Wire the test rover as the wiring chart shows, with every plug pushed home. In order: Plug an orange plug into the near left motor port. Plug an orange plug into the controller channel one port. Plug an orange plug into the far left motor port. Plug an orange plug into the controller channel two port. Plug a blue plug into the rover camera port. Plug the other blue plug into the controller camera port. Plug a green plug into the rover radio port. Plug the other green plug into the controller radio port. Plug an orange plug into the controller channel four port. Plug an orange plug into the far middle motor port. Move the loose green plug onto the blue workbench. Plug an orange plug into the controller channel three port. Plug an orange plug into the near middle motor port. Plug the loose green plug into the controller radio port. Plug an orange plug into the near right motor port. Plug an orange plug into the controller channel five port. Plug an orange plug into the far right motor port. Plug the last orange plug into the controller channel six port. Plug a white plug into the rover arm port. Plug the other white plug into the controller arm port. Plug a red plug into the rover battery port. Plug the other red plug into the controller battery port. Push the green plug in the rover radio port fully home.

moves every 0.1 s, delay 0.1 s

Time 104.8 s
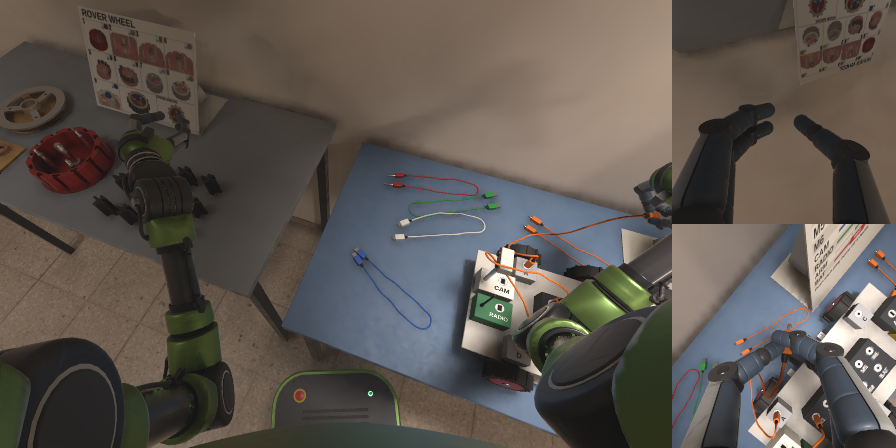C560 R661644335534593513536500407000t500492643i512496643m488514647e592645272 L410624385501527596409460512021t500520645i512482646m488481647e441656254 E499560

R480516465507519536500
R482516466507519536500t500518490i500490494m500478490
R483515466507519536500t500513494i500495497m500483493
R482515464507519535500t500507497i500499499m500487495
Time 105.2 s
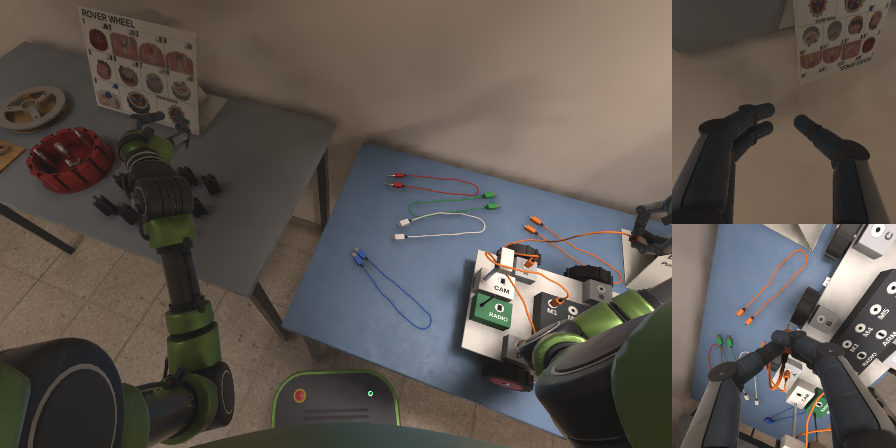C560 R654649324498598518511518402000t500492643i512496643m488514647e593646265 L410624385501527596409460512021t500520645i512482646m488481647e441656254 E499560

R480516463507519535500
R477518460507519535500i500498499
R475521458507519535500t500509496i500497499
R472528455507519535500t500508497
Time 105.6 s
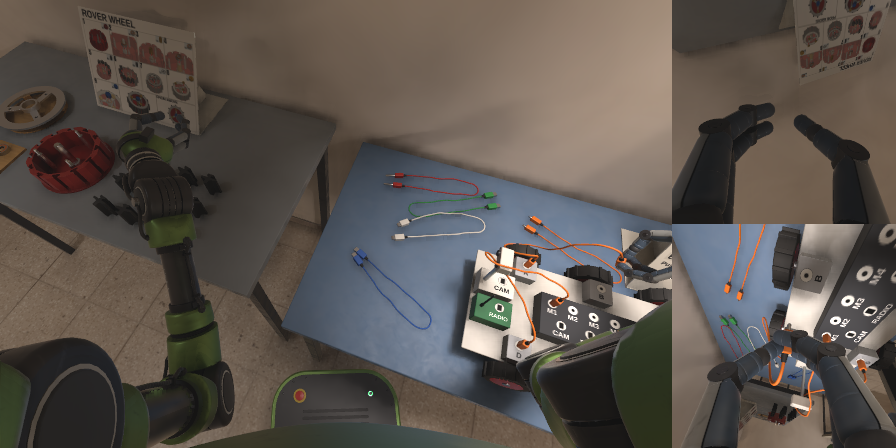C560 R647655312466589529482524405000t500491643i512497643m488514647e589649257 L410624385501527596409460512021t500520645i512482646m488481647e441656254 E499560

R471535455507517533500
R475539461506514526500
R481539470504509518500
R488533481502505510500
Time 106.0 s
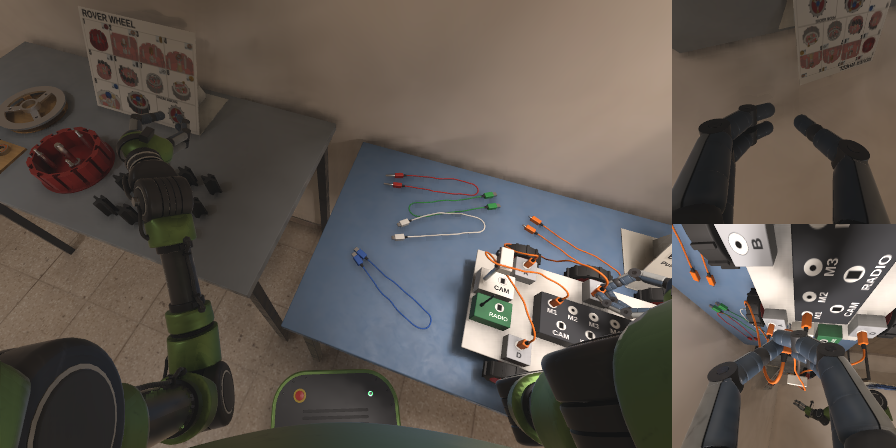C560 R639665301447574542460522411000t500491644i512497643m488514647e581653251 L410624385501527596409460512021t500520645i512482646m488481647e441656254 E499560

R493527489
R497520494
R498514497
R500508498
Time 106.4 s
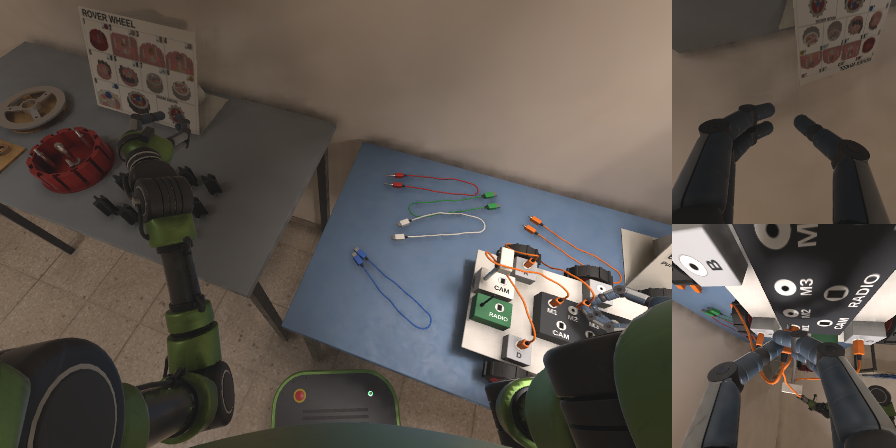C560 R637674297443570544456520412000t500491644i512497643m488514647e576654248 L410624385501527596409460512021t500520645i512482646m488481647e441656254 E499560

hold
hold
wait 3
R499499498
hold
